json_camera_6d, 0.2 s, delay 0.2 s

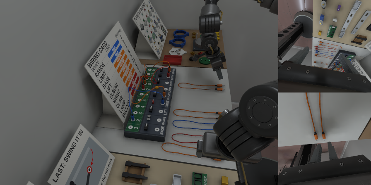R 402 -87 1122, 43 71 55, 5 -63 78, 21. L 209 161 566, 17 44 88, -97 -8 22, 100. Base. Camera 739, -8 -78 -63
{"right": {"position": [0.402, -0.087, 1.122], "rotation": [-0.901, 0.307, 0.306, 0.049, -0.630, 0.775], "gripper": 0.021}, "left": {"position": [0.209, 0.161, 0.566], "rotation": [-0.173, 0.894, -0.413, -0.971, -0.085, 0.225], "gripper": 0.100}, "base": [0.000, 0.000, 0.000]}

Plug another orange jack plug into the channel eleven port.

{"right": {"position": [0.407, -0.085, 1.121], "rotation": [-0.890, 0.330, 0.315, 0.041, -0.629, 0.776], "gripper": 0.021}, "left": {"position": [0.210, 0.161, 0.566], "rotation": [-0.174, 0.894, -0.412, -0.971, -0.085, 0.225], "gripper": 0.100}, "base": [0.000, 0.000, 0.000]}
